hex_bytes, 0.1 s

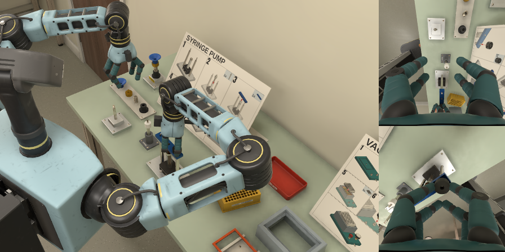R -52 901 822, -8 100 0, 0 0 -100, 21, tips 19 -18 131, 19 19 131, -19 7 127, -19 -6 127. L -205 817 1051, -1 100 0, 80 0 60, 51, tips 19 34 131, 19 -34 131, -19 -34 131, -19 34 131. Base. Camera 1069, 0 70 71, 100 0 0

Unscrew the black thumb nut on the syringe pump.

8028328027B77FC54AF168007F280880081B80E80081980A8007E780A8047FD800800800800896800800800800800800800800800800800800800800800
